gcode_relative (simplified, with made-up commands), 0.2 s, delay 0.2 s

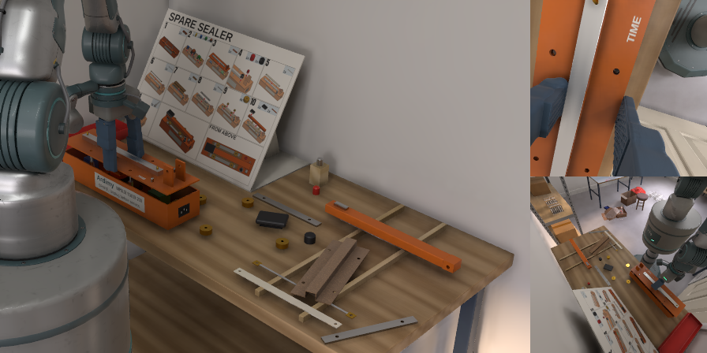R 361 316 92, 0 0 -100, -99 -15 0, 50. Base. Camera -418 -1043 895, 58 67 -47, 77 -64 4

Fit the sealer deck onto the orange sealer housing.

G91 G1 X-0.1 Y-0.2 Z-1.9 A0.0 B0.0 C0.0 S40.5
